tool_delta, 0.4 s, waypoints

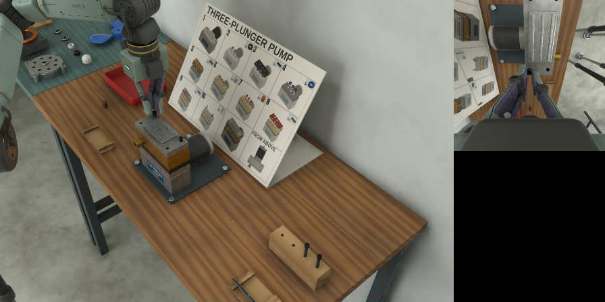R -176 659 844, 0 100 -1, -78 0 -63, 9. Base. Camera 826, -1 69 72, 100 1 0

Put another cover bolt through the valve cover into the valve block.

R500500502500500500498
